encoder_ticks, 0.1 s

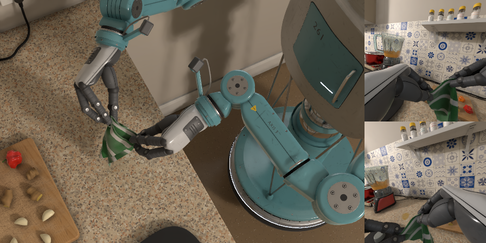R joints 63 12 -24 80 53 -64 42, 655 -37 1132, 6 79 -61, 99 3 14, 0, tips 14 38 125, 21 50 126, 5 51 126. L joints 80 18 -81 104 3 -90 138, 618 19 1094, 71 -44 -56, -65 -72 -26, 0, tips 15 -40 126, 23 -49 125, 4 -50 127. Torso joints 317. Camera 788 434 2094, -24 -37 -90, -88 47 4
2766,2190,1776,2963,2655,1323,2528,0,14,38,125,21,50,126,5,51,126,2962,2258,1128,3226,2078,1025,3619,0,15,-40,126,23,-49,125,4,-50,127,317

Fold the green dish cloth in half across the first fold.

2774,2186,1775,2961,2652,1319,2533,0,16,49,121,21,44,124,5,51,125,2965,2263,1133,3232,2084,1022,3615,0,17,-62,118,20,-36,120,5,-41,123,317
